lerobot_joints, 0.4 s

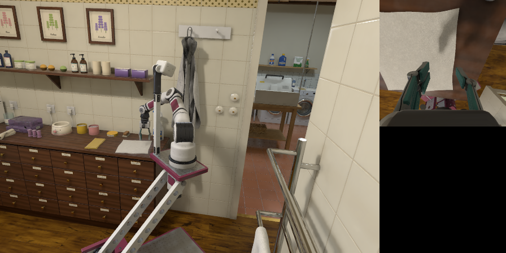R joints -63 66 41 72 -45 58 55, 257 643 930, 0 0 -100, 82 -57 0, 60. Torso joints 507. Camera -532 -1011 1678, 57 75 -33, 81 -59 5
{"j1.pos": -63.0, "j2.pos": 66.2, "j3.pos": 41.2, "j4.pos": 71.7, "j5.pos": -45.0, "j6.pos": 58.3, "j7.pos": 55.2, "grip.pos": 50, "t1.pos": 506.9}

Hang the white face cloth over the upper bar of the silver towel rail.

{"j1.pos": -64.4, "j2.pos": 69.6, "j3.pos": 39.5, "j4.pos": 69.4, "j5.pos": -45.8, "j6.pos": 56.2, "j7.pos": 55.1, "grip.pos": 50, "t1.pos": 507.1}
